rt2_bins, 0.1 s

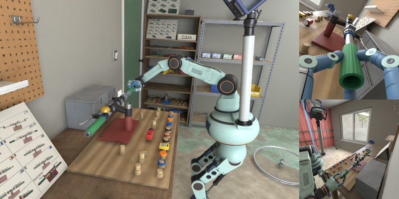R 601 62 1028, 1 100 0, 100 -1 1, 25, tips 0 -18 146, 18 11 146, -19 11 146. Base. Camera 260 1272 1410, 16 -93 -34, -98 -19 5

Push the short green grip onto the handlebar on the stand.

0 128 128 128 128 128 128 236 128 128 128 128 128 128 128 128 128 128 128 128
